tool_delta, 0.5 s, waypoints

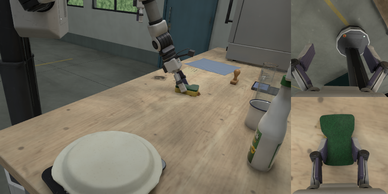R 197 320 835, 54 82 -21, -37 0 -93, 46. L -32 117 1427, 0 100 0, 17 0 -98, 96. Camera 346, 3 42 91, 100 -8 0

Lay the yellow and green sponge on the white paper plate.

R509492509499500500497 L500502500
